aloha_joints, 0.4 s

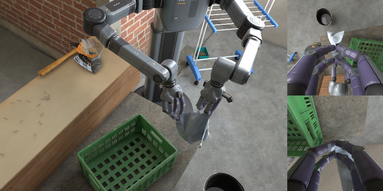R joints 92 63 -104 106 -103 54 109, 635 -177 223, 39 17 -91, -47 88 -4, 0, tips 22 -5 177, 22 8 177, -22 9 178, -22 -9 178. L joints 89 4 -77 44 -99 99 -16, 719 -72 363, -1 0 -100, 56 -83 0, 0, tips 22 11 175, 22 -8 174, -22 -7 174, -22 7 174. Torso joints 758. Camera 1405 -593 1354, -62 19 -76, 22 97 7
[1.558, 0.066, -1.347, 0.776, -1.734, 1.723, -0.284, 0.00, 0.022, 0.011, 0.175, 0.022, -0.008, 0.174, -0.022, -0.007, 0.174, -0.022, 0.007, 0.174, 1.602, 1.093, -1.818, 1.857, -1.803, 0.950, 1.911, 0.00, 0.022, -0.005, 0.177, 0.022, 0.008, 0.177, -0.022, 0.009, 0.178, -0.022, -0.009, 0.178, 0.758]

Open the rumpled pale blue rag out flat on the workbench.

[1.526, -0.007, -1.365, 0.678, -1.755, 1.658, -0.259, 0.00, 0.022, 0.000, 0.170, 0.022, 0.007, 0.167, -0.022, 0.006, 0.168, -0.022, -0.007, 0.167, 1.652, 1.138, -1.796, 1.818, -1.635, 1.174, 1.658, 0.00, 0.022, 0.009, 0.170, 0.022, -0.016, 0.166, -0.022, -0.015, 0.166, -0.022, 0.016, 0.166, 0.759]
